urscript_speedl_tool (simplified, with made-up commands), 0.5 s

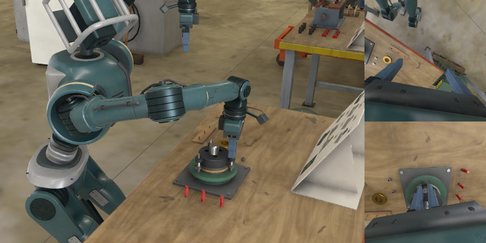R 165 718 1267, 0 100 0, -24 0 -97, 12. L 25 527 1746, 0 100 0, 4 0 100, 110. Base. Camera 822, 1 44 90, 100 -2 0

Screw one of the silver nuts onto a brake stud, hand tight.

right: speedl(in_tool([0.002, 0.001, 0.000, 0.00, 0.00, 2.24]), a=5)
right: rq_move(254)
left: speedl(in_tool([0.000, 0.000, 0.000, 0.00, 0.00, 0.00]), a=5)
left: rq_move(0)
set_base([0.000, 0.000, 0.000])
